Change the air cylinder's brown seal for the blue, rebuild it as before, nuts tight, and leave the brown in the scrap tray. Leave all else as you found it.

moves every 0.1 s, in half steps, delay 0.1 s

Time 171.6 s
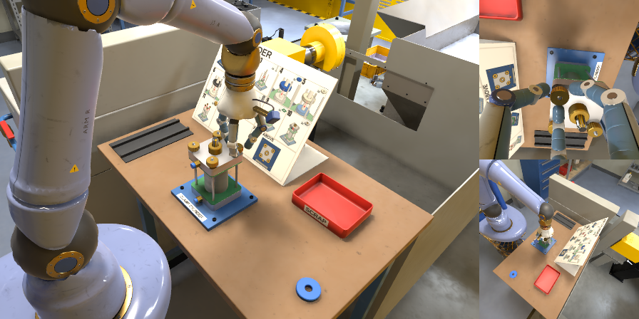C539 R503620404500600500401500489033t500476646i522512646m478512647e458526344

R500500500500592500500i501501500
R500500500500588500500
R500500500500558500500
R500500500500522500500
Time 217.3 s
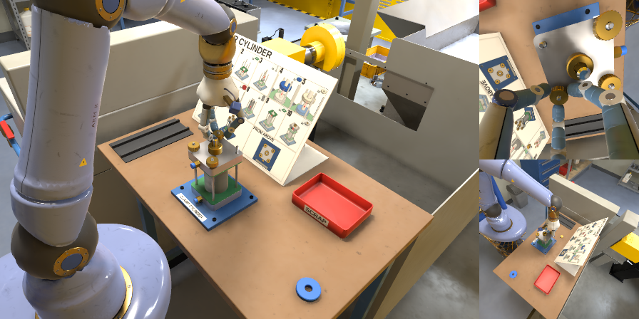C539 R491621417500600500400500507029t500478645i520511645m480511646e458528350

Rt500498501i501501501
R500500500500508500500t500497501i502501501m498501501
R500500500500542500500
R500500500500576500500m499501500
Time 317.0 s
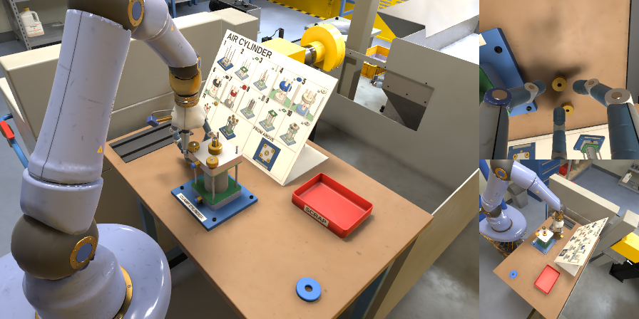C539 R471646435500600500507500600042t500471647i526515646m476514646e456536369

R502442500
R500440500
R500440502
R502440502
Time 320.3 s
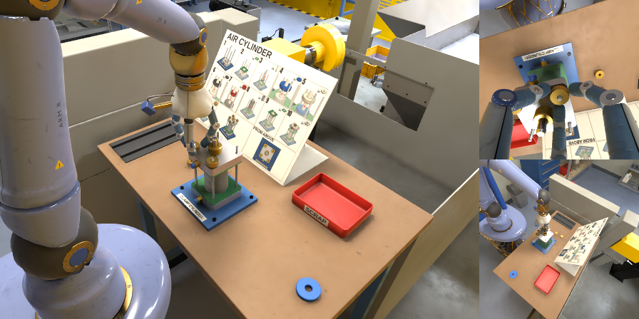C539 R478622406499600500507500600024t500480646i518510646m483510646e446523341

Rt500533477i461477465m538478466
R500498500500486498500t500528483i466480473m533481474
R500496500500450498500t500522488i473484481m526484482
R502496498500420500500t500519490i476486485m523485485
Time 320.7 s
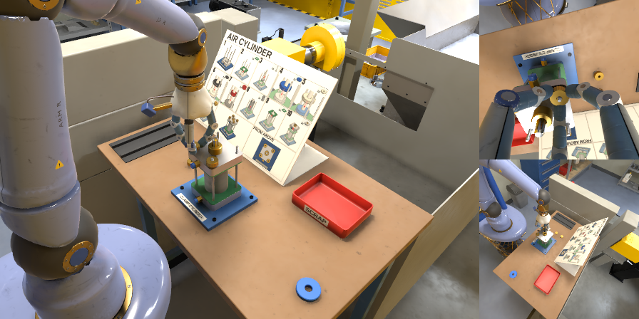C539 R478622406500600500490500599020t500482645i515509645m485509645e446523341

R502496498500408500500t500521489i475485483m525484483
R502498498500406500500t500523487i472483480m527483480
R502498498500410500500t500524486i470482477m529481477
R502498498500426500500t500523487i472482479m528482479
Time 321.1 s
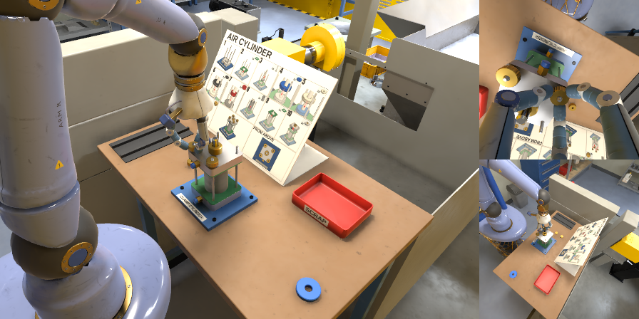C539 R478622406500600500428500570020t500483645i515510645m485510645e446523340

R502498498500460500500t500522488i473483480m527482480
Rt500521488i474483481m526483481
hold
Rt500520489i475484482m525483482
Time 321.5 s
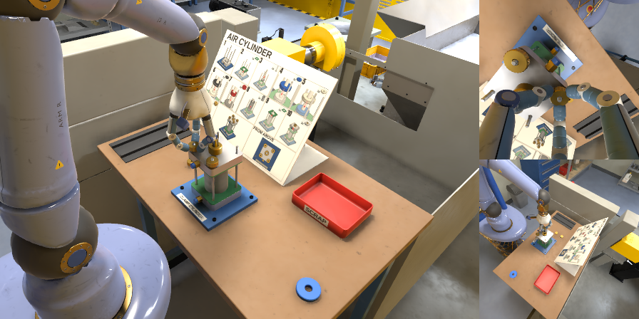C539 R478622406500600500417499556020t500482645i515510645m485509645e446523340

R500500500500500500500
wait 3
Rt500514493i482488489m518488489
Rt500504498i494496497m506496497
Rt500499500i501500500m499500500
Rt500499500i501501500m499501500
Rt500499500i501501500m499501500
Rt500498500i501501500m499501500
Rt500497500i502501500m498501500
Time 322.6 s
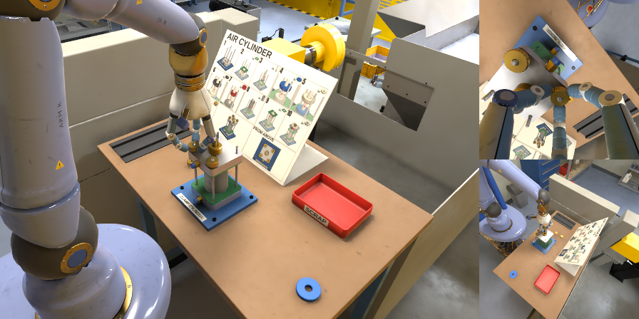C539 R478622406500600500417499556026t500480645i518512646m482511646e446523340

hold
Ri502501500m498501500
Rt500498500i502500500m498501500
R500498500500508500500t500498501i503500501m498501501
R500498500500542500500t500498501m498501501
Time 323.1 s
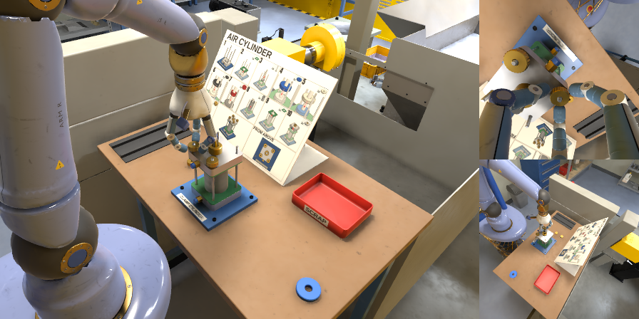C539 R478622406500600500418499557031t500476646i520512646m480512646e446523340

R500498500500576500500t500498501
R500498500498592500500m499500500
R500500498498594500500m499500500
R500500498500592500500
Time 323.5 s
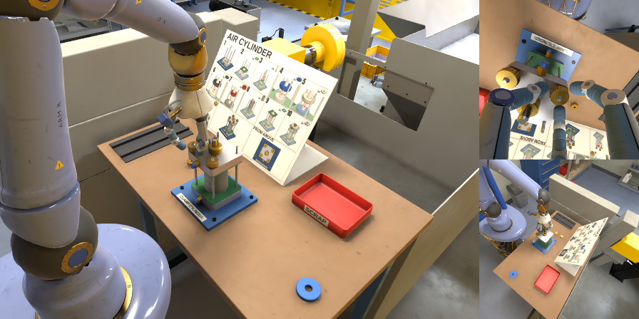C539 R478622406500600500461500592035t500474647i522512647m478513646e446523341

R500500500500580500500
R500500500500548500500
hold
hold
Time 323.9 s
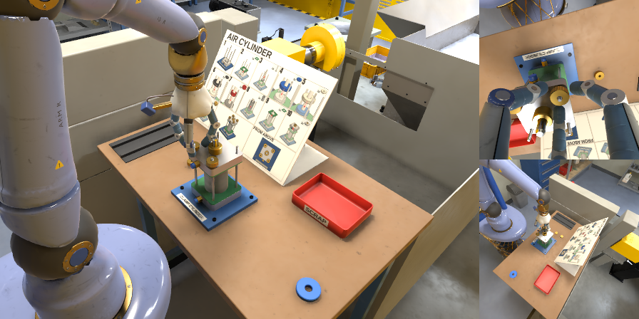C539 R478622406500600500508500600035t500474647i522512647m478513646e446523341

Rt500501500i499500500
Rt500505500i496498500m504498500
hold
Rt500505500i496497500m504497500
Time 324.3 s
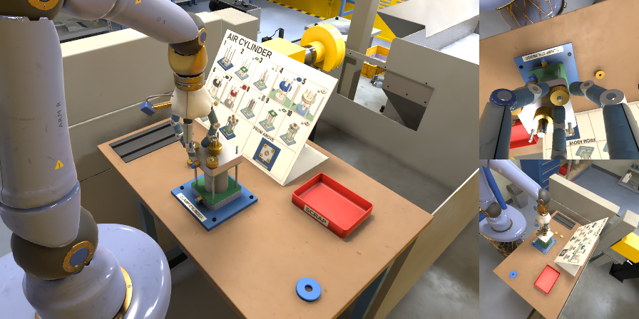C539 R478622406500600500507500600029t500478647i519511647m480512647e446523341

Rt500501499i498499499m502499499
Rt500509496i488493494m511493494
Rt500515492i480489488m519489489
R500500500500476500500t500512495i484491491m515492492
R500498500500438500500t500515492i479488487m519489489
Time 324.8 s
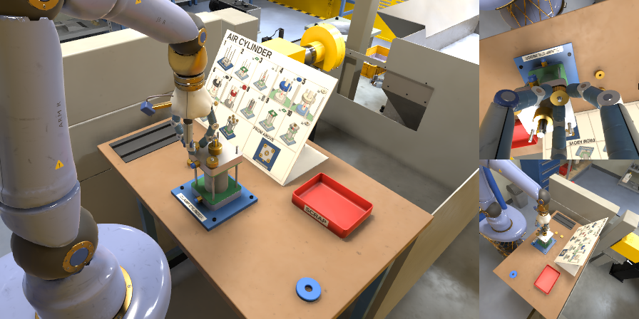C539 R478622406500600500505500600021t500482645i516510646m484509645e446523341

R500498500500414500500t500517491i478486485m521489487
R500498498500406500500t500520490i475483483m525487484
R500498500500406500500t500522488i472481480m528486481
R500496500500410500500t500525486i470480476m531484478
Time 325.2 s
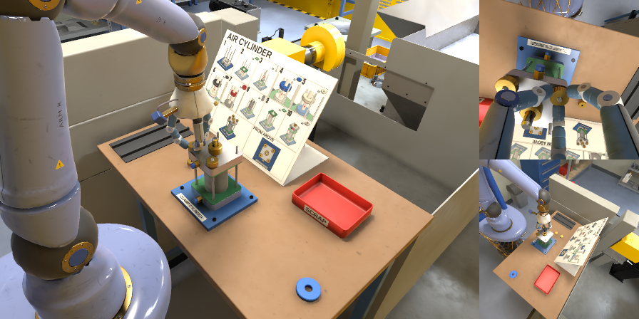C539 R478622406500600500444500583020t500483645i515510645m484508645e446523341

R502496500500436500500t500524486i471480477m530485479
R500498500500472500500t500523487i472480478m529486480
Rt500519489i476482482m525488484
Rt500514493i482486488m518491490
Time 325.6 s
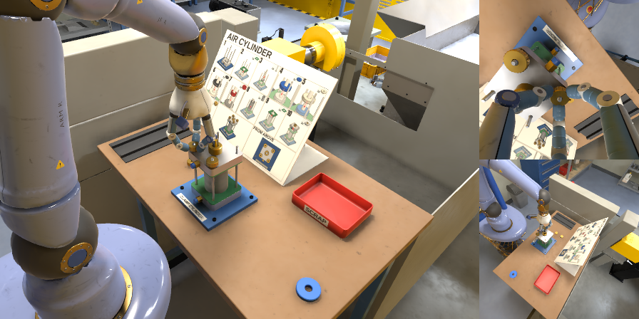C539 R478622406500600500417500556019t500483645i515510645m485509645e446524341

hold
Rm518492490
Rt500510496i487490493m513494494
Rt500503498i496497498m504498498
Rt500499500i500501500m499500500
Ri501501500m499501500
Rt500499500i501501500m499501500
Rt500498500i502501500m499501500
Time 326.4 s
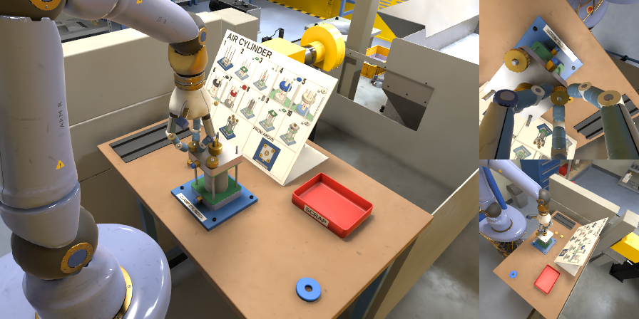C539 R478622406500600500417500556025t500480646i518512646m482510646e446523341

Rt500497499i502501499m498501499
hold
Rt500498500i502501500m498501500
Rt500498501i502501501m497502501
R500498500500508500500t500498501i502500501
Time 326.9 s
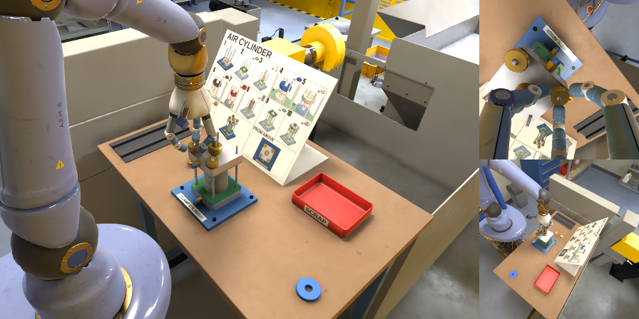C539 R478622406500600500417500556031t500477645i520513646m480511645e446523341

R500498500500542500500t500498501i502500501m498502501
R500498500500574500500
R500500500500590500500
R502500500500594500500
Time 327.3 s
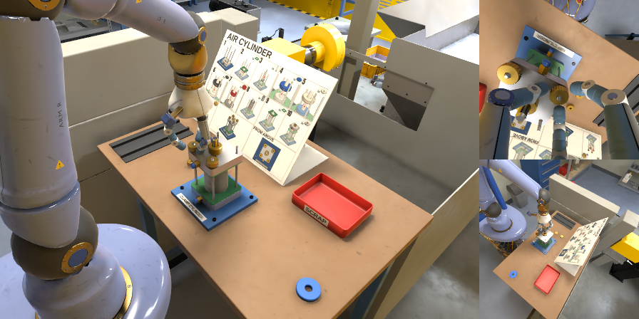C539 R478622406500600500453500588035t500475646i522513647m478513646e446523341

R502500500500592500500
R500500500500582500500
R500500500500548500500
hold
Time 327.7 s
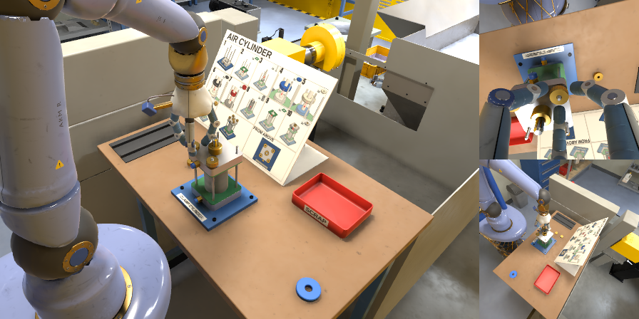C539 R478622406500600500507500600035t500475646i522513647m478513646e446523341

hold
Ri499500500
Rt500504501i496497500m503498501
hold
Rt500505500i496497500m504497500
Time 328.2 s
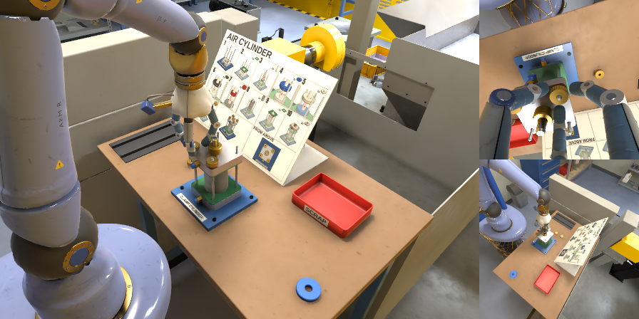C539 R478622406500600500507500600029t500478647i519511647m480512647e446523341

Ri498499499m502498499
Rt500509496i489494495m511494495
Rt500513494i484491491m515491492
R502498500500476500500t500507497i490494496m508496497
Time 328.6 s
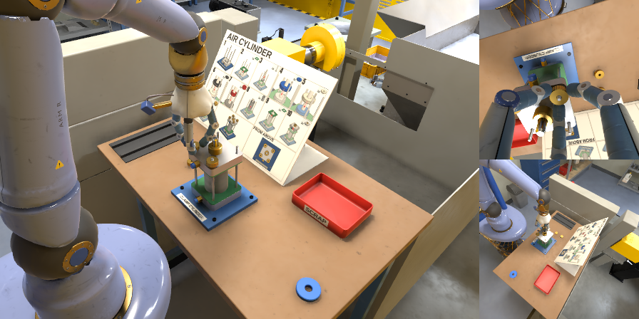C539 R478622406500600500507500600022t500481646i517509646m484509645e446523341

R500498500500440500500t500508497i489494495m509495496
R500498500500416500500t500510495i487492493m511494494
R500498500500406500500t500512495i485491492m514493493
R500498500500406500500t500512494i484490491m515493492
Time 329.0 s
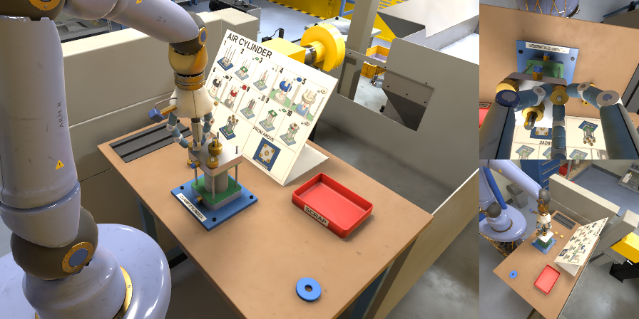C539 R478622406500600500452500588021t500482646i516510646m484508645e446524341

R500498500500410500500t500513494i483489490m516492491
R502498500500434500500i482489490m517492491
R502498500500472500500
R500498500502494500500t500510495i485491492m514494493
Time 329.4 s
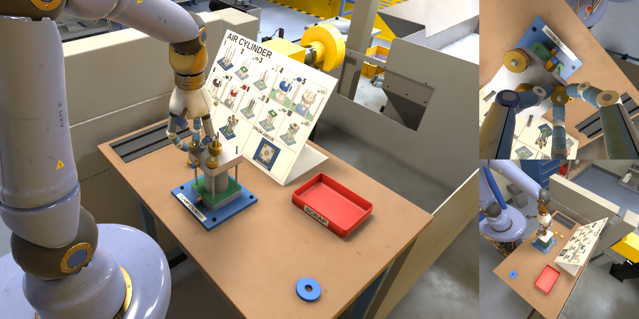C539 R478622406500600499417500556021t500482646i516510646m484509645e446524341

Rt500511495i484490491m515493492
Rt500510495i486491492m513494493
Rt500507497i489493494m510496495
Rt500503499i494497498m505498498
Rt500501500i499500500m500499500
Rt500499500i501500500m499500500
Rt500499500i501501500m499501500
Rt500498499i501501499m499501499
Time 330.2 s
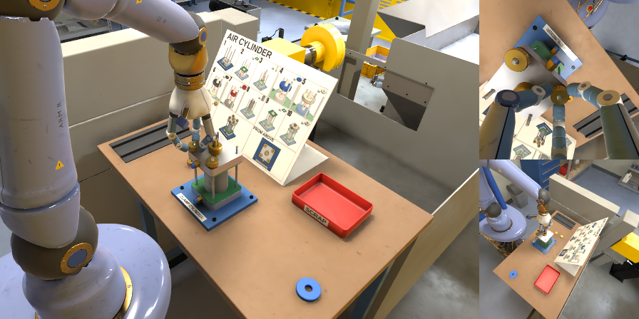C539 R478622406500600500417500556025t500480646i518511647m482510646e446523340

Rt500497499i502501499m498502499
Rt500497500i503502500m497502500
Rt500497500
Rm498501501
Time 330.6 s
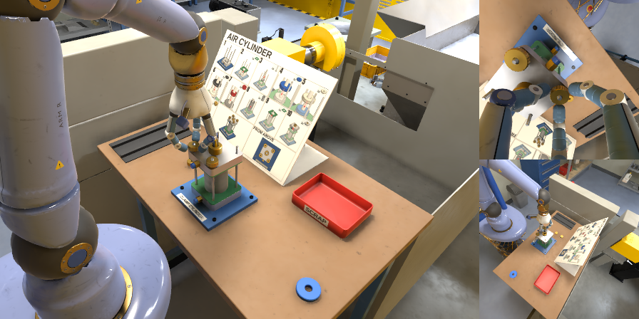C539 R478622406500600500417500556032t500476646i521512646m480512645e446523340

Rt500498500m498501501
R500500500498524500500t500498501i501500500
R500500500498562500500
R500500500500586500500
R500500498500594500500
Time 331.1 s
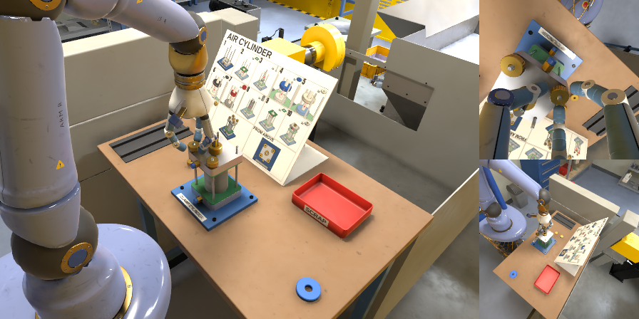C539 R478622406500600500438500579035t500474647i522512647m479512646e446523341

R502500498500592500500
R502500500500590500500m499501500
R500500500500564500500
R500498500500528500500
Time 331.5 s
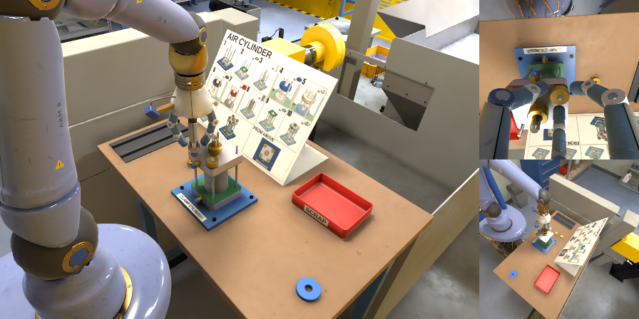C539 R478622406500600500501500600035t500474647i522512647m478513646e446523341

hold
hold
Rt500501500
Rt500505500i496498500m504498500
Rt500505500
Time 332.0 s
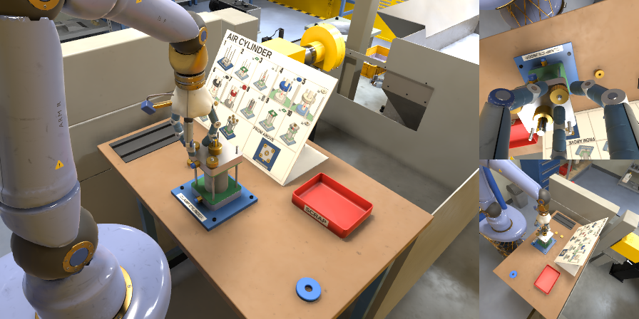C539 R478621406500600500507500600034t500476647i522512647m478513646e446523341

Rt500505500i496498500m504498500
Rt500503500i497498500m504498500
Rt500510496i488494495m511493495
Rt500518491i478487487m521488488
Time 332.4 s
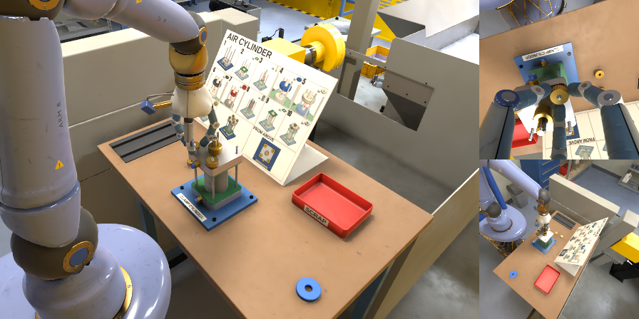C539 R478621406500600500507500600023t500480647i517510647m484510646e446523341

R500500500500476500500t500514493i483490490m514491491
R500500500500440500500t500512494i486492492m511493493
R502500500500416500500t500511495i487491493m511494494
R502498500500406500500t500512494i487489491m513494493
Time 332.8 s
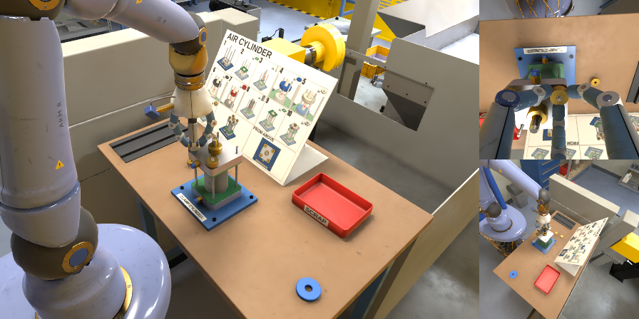C539 R478622406500600500469500595021t500482646i515511646m484508645e446523341

R500498500500406500500t500514493i484486489m516493491
R500500498500410500500t500516492i482485488m518492490
R500500498502434500500t500517491i481484487m519491489
R500498498500470500500i481484486m520490488
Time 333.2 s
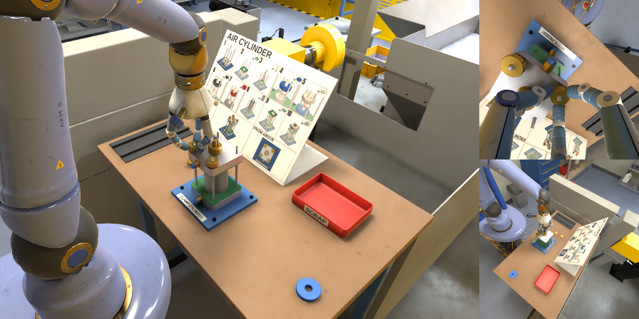C539 R478622406500600500419500558020t500482646i515511646m484508645e446523340

Ri481483486
Rt500517491m521490487
Ri480485486m521491488
Rt500508496i490491494m510495495
Rt500499500i500499500m500499500
Ri501500500m499500500
Rt500499500i501500500m499501500
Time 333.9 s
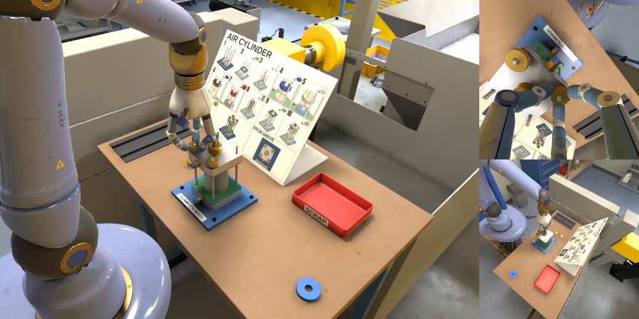C539 R478622406500600500417500555023t500481646i516512646m483509645e446523341

Rt500498500i502500500m499501500
R500500500t500497500i503501500m498501500
hold
hold
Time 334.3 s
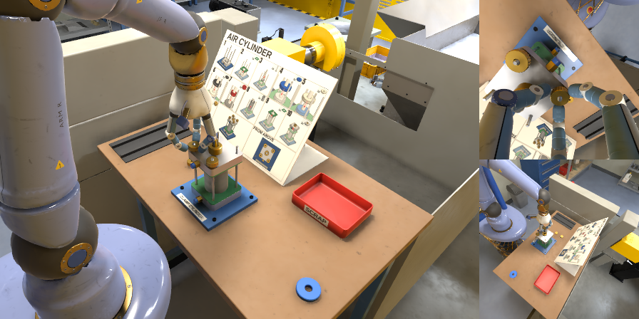C539 R478622406500600500417500556029t500478646i519513646m481510645e446523341

Rt500498500i502500500m499501500
Rt500497500i502500500m498502500
R500500500500524500500t500497501i502500501m498502501
R500500500500562500500
R500500500500586500500i502500501m499501501
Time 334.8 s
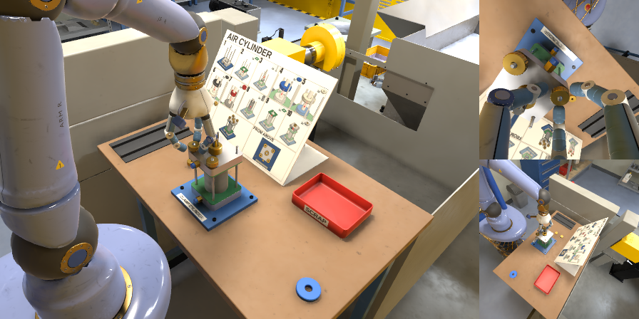C539 R478622406500600500431500573035t500474647i521513647m478512646e446523341

R500500500500594500500i501500500
R500500500500592500500m499500500
R500498500500590500500
R500498500500566500500
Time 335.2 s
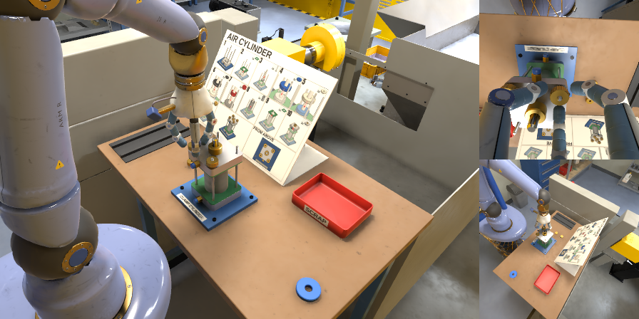C539 R478622406500600500495500600036t500474647i522513647m478513646e446523341

R500498498500528500500
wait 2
R500500500500500500500t500501500i499499500
Rt500506500i495497500m504498500
hold
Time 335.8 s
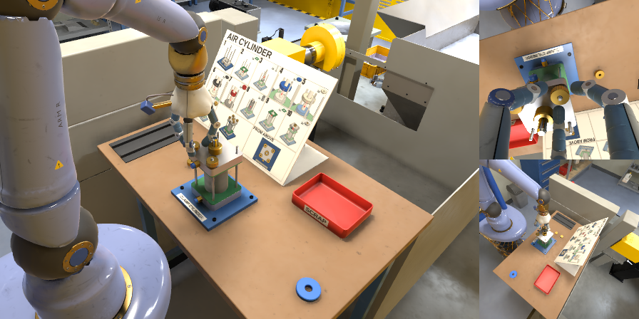C539 R478621406500600500507500600035t500475647i522513647m477513646e446523340

Rt500505500i495497500m504498500
Rt500502499i498499499m501500499
Rt500508497i490494495m509495496
R502500500t500511495i485491492m514492493
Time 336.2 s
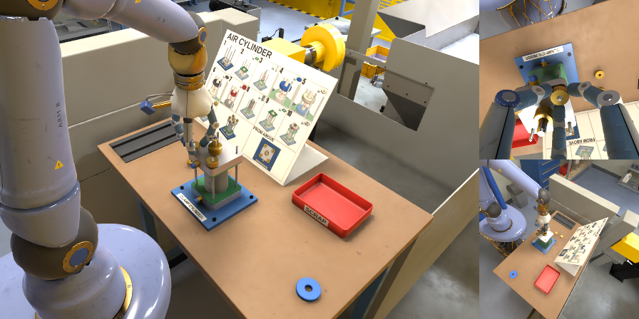C539 R478621406500600500507500600023t500481646i517510646m482510645e446523340

R502500500500476500500t500509496i487492493m511494495
R502500500500438500500t500511495i484492492m513493494
R502500500500414500500i484491492
R500500500500408500500t500512494i483490490m515492492
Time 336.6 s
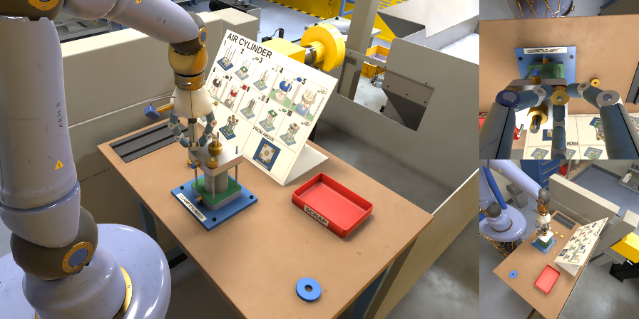C539 R478622406500600500468500595021t500483646i517510646m484509645e446523341

R500500500500406500500t500513493i481489489m516492491
R500500500500410500500t500514493i481488488m518491490
R500500500500434500500m518492490
R500500500500470500500i481488488m519491490
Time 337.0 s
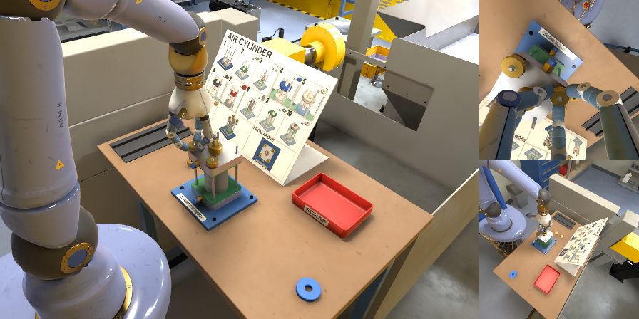C539 R478622406500600500419500558020t500483645i516510646m483509645e446523340

Rt500511495i483490491m516493492
Rt500509496i486492493m513495494
Ri487492493
Rt500504498i494496497m506498497
Rt500500499i499500500m500499500
Rt500499500i501500500m499500500
Rt500499500i501501500m499501500
Rt500498500i502501500m499501500
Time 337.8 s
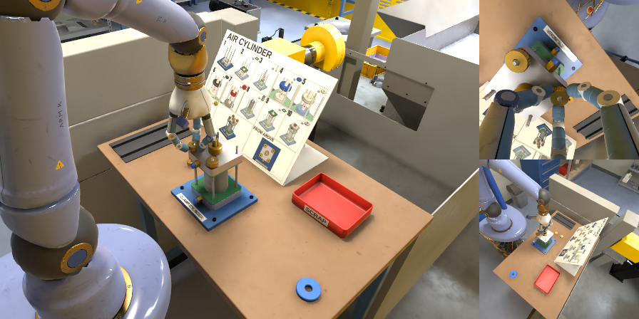C539 R478622406500600500417500556025t500481646i518511646m481510645e446523340

Rt500497500i503501500m498502500
Rt500497500i503501500m497502500
Rt500497500i502501500m498501500
Rt500497501i502501500m499501501
Rt500497501m499501501
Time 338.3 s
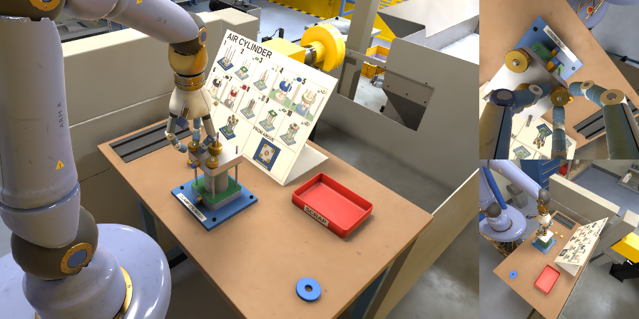C539 R478622406500600500417500556032t500477646i521512646m479511646e446523341

R500498500500524500500
R500498500500562500500m499501500
R500500500500586500500t500499500
R500500500500594500500
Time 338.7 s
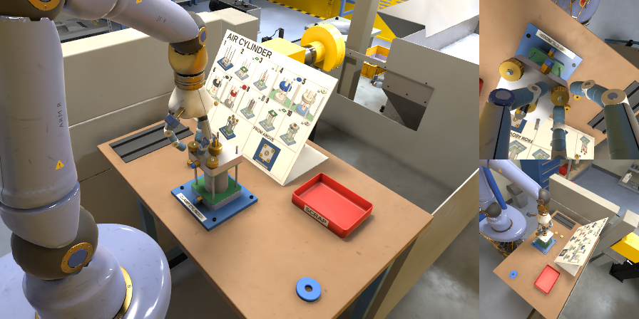C539 R478622406500600500445500584035t500475647i522512646m478513646e446523341

R502500500500594500500
R502500500500590500500
R500500500500564500500
R500498498500528500500
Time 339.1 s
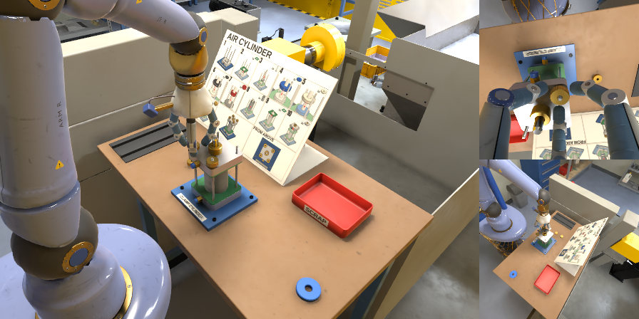C539 R478622406500600500505500600035t500474647i522513646m478513646e446523341

hold
R500500500
hold
Rt500505500i496498500m504498500
hold
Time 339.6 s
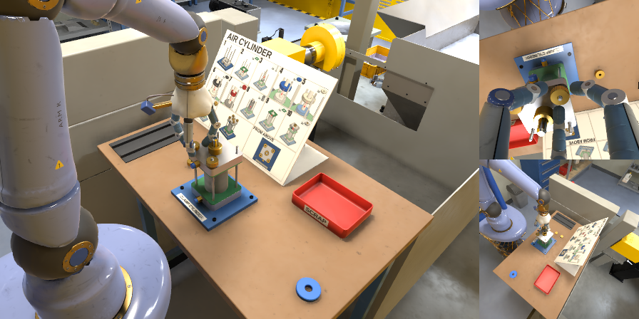C539 R478622406500600500507500600034t500475647i521512646m478512646e446523341

Rt500505500i496498500
Rt500501500i499500500
Rt500510496i487493494m512493494
Rt500519490i476486485m524486486
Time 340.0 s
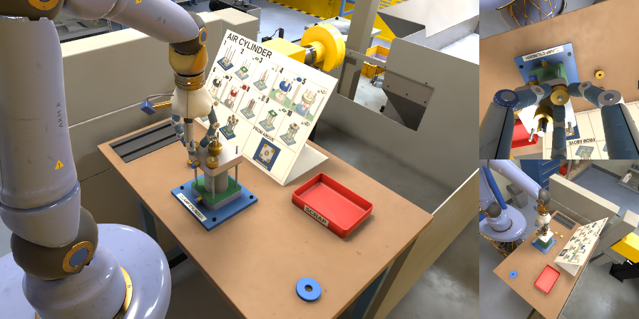C539 R478622406500600500507500600023t500481646i517510646m483510645e446523341

Rt500515493i480488489m518490490
Rt500515492i480488488m518490489
R502498498500476500500m519489489
R502498498500440500500t500516492
R502498498500416500500t500517491i478487486m520488487
